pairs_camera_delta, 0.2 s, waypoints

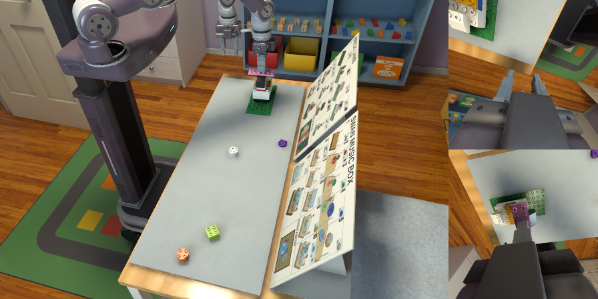R 137 -298 1297, 7 71 70, -24 69 -68, 0. L 23 -396 1436, 6 71 70, -99 -4 12, 40. Base. Camera 873, -6 -71 -70

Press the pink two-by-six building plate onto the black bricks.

R: position x=+1 y=+8 z=+8 | L: position x=+0 y=+0 z=+0 | base forward=+0 left=+0 turn_left=+0.0
